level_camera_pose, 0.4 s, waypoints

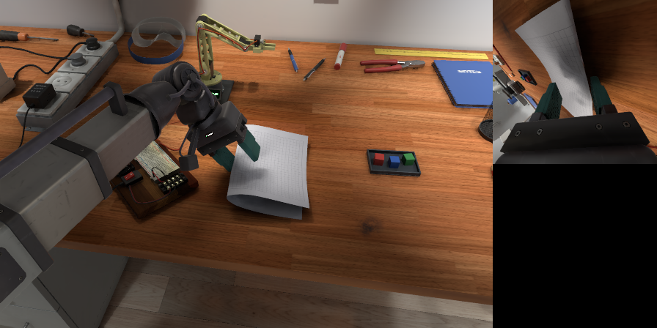R -20 492 529, 57 82 -9, -81 58 14, 50. Camera 1290, -1 70 72, 100 2 0
R495623382557582491419558514050

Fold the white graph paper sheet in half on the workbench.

R491618383570570489430571508050
